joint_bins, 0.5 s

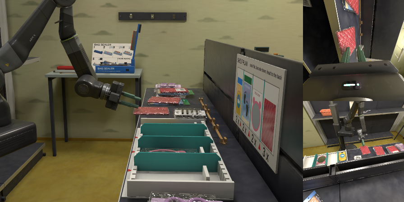R joints 38 50 107 34 -52 76, 397 -461 36, 39 -87 -31, 13 -28 95, 22. Torso joints 479. Base. Camera -819 -1061 342, 89 39 -22, 40 -92 0

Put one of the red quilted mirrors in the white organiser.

115 173 140 121 22 163 50 128 128 128 128
